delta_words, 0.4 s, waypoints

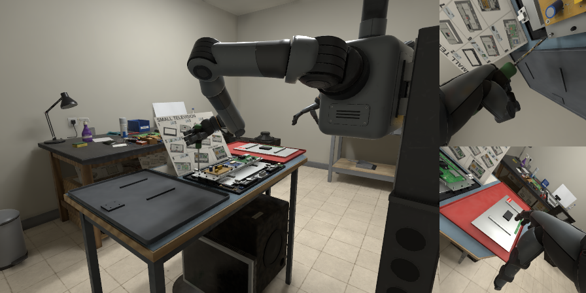R 503 187 1374, 0 100 0, -83 0 55, 96, tips 17 -26 116, 31 121 114, 6 122 115, -20 122 111. L -146 189 925, -74 23 -64, 54 -37 -76, 0, tips 23 -36 94, 25 -43 67, 6 -39 66, -13 -36 59. Base. Camera 370, 0 22 98, 100 1 0

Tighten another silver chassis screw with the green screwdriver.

R right 0t500497498i500500501m500500500r500500500 L right 13 down 1 near 13 ccw 15t500499500i500498497m500500494r500498498 B500500500
